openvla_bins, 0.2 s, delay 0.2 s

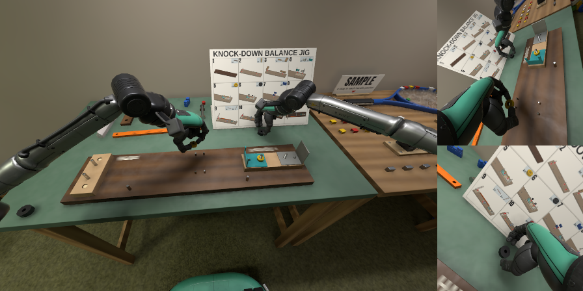R 175 -70 626, -1 69 72, -26 -70 67, 40, tips 16 20 124, 23 75 125, 6 75 125, -10 41 66, -21 39 59. L -74 2 463, -1 70 72, -70 50 -50, 8, tips 18 -30 107, 18 -62 108, 6 -44 64, -10 -42 58, -21 -42 52. Base. Head -5 38. Camera 434, 1 -70 -72

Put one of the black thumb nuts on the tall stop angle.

128 130 130 128 128 128 105 128 128 128 128 128 128 128 128 128 128 128 128 128 128 128 128 128 128 128 128 128 0 128 128 128 128 128 128 128 128 128 128 128 128 128 128 128 128 128 128 128 128
